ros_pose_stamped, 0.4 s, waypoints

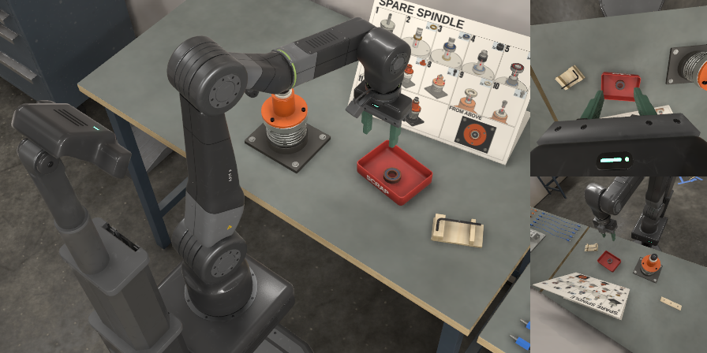R 453 -149 219, 0 0 -100, 0 100 0, 55. Base. Camera -405 -671 1349, 43 45 -78, 64 -77 -9
pose: {position: {x: 0.4534, y: -0.1490, z: 0.2186}, orientation: {x: -0.002, y: -1.000, z: 0.001, w: 0.000}}
gripper: {position: 0.0545}
base: {forward: 0.0000, left: 0.0000, turn_left: 0.000}

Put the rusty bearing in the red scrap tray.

pose: {position: {x: 0.4480, y: -0.1492, z: 0.2231}, orientation: {x: 0.000, y: -1.000, z: 0.001, w: -0.001}}
base: {forward: -0.0001, left: 0.0000, turn_left: 0.000}
